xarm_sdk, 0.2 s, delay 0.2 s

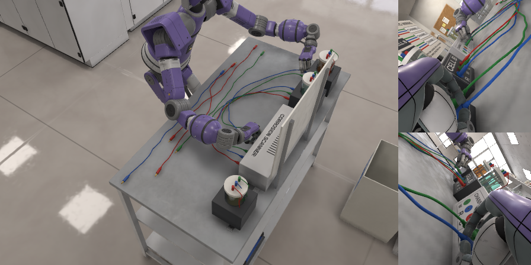R 570 -245 41, 38 35 -85, 5 92 40, 0, tips 18 36 106, 19 56 108, 7 45 63, -10 43 56. L 571 260 41, 36 -38 -85, 1 91 -41, 0, tips 18 -36 106, 19 -57 107, 6 -45 63, -10 -43 55. Base. Camera 962 -1199 1331, -38 51 -78, 83 56 -3
right.set_servo_cartesian([570.4, -245.1, 40.9, 155.0, 19.6, 168.3])
right.set_gripper_position(0)
right.move_thumb(18.0, 36.2, 105.6)
right.move_index(19.4, 56.4, 107.7)
right.move_middle(6.7, 45.2, 63.0)
right.move_ring(-9.9, 43.2, 56.1)
left.set_servo_cartesian([571.3, 260.3, 40.9, -154.6, 19.1, -171.5])
left.set_gripper_position(0)
left.move_thumb(17.6, -36.0, 106.1)
left.move_index(18.9, -56.7, 107.1)
left.move_middle(6.4, -44.8, 62.8)
left.move_ring(-10.1, -43.1, 55.4)
base.move(0.0, 0.0, 0.0)

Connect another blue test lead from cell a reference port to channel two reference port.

right.set_servo_cartesian([573.5, -246.2, 43.3, 153.6, 22.9, 165.8])
right.move_thumb(20.5, 55.4, 94.7)
right.move_index(23.1, 36.4, 90.7)
right.move_ring(-9.9, 42.8, 56.1)
left.set_servo_cartesian([574.5, 261.2, 43.4, -154.0, 22.8, -169.2])
left.move_thumb(19.0, -52.8, 98.3)
left.move_index(23.9, -36.7, 88.1)
left.move_middle(6.4, -44.8, 62.7)
left.move_ring(-10.0, -43.2, 55.3)
base.move(0.1, 0.0, 0.0)
